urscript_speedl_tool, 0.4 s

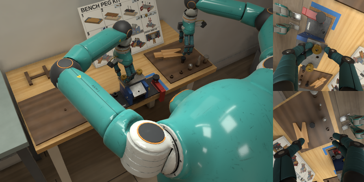R 249 792 979, 1 100 0, 17 0 -98, 76, tips 0 -47 146, 12 46 147, -12 46 147. L -33 806 783, 1 100 -2, -74 2 67, 30, tips 0 24 146, 12 -23 146, -12 -23 147. Base. Camera 934, 2 75 66, 100 -3 0

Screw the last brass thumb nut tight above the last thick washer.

speedl(in_tool([0.000, 0.000, 0.000, 0.00, 0.00, 0.00]), a=5) # right
rq_move(100) # right
set_thumb([0.000, 0.000, 0.000]) # right
set_index([0.000, 0.000, 0.000]) # right
set_middle([0.000, 0.000, 0.000]) # right
speedl(in_tool([0.004, -0.001, 0.000, 0.00, -0.02, -2.06]), a=5) # left
rq_move(198) # left
set_thumb([0.000, -0.006, -0.001]) # left
set_index([0.000, 0.005, 0.000]) # left
set_middle([0.000, 0.005, 0.000]) # left
set_base([0.000, 0.000, 0.000])
